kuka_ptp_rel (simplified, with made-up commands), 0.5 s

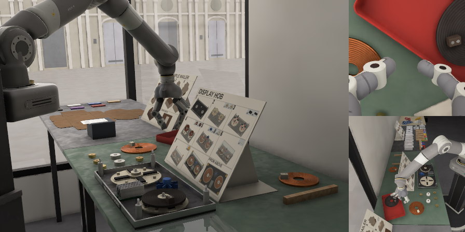R joints 4 57 -16 78 3 54 39, 697 -159 944, 1 -2 -100, 22 -97 2, 30, tips 0 -28 175, 30 122 159, 0 26 178, -30 120 161. Torso joints 896. Base. Camera -724 -929 1292, 87 46 -19, 46 -89 -4

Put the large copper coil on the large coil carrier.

PTP_REL {A1 -13.65, A2 -6.77, A3 -4.62, A4 16.62, A5 11.61, A6 -8.10, A7 27.83}
GRIP(30.4)
SET_index({index_x 0.0, index_y 1.8, index_z -1.8})
SET_ring({ring_x 0.0, ring_y 2.5, ring_z -1.2})
